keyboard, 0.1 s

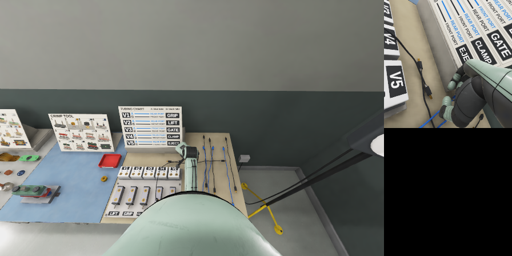R -58 851 478, 17 98 12, -59 1 80, 9, tips 22 37 129, 24 76 130, 8 52 89, -13 49 80. Base. Head 0 49. Camera 903, 0 75 66, 100 0 0

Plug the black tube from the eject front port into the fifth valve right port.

> f4
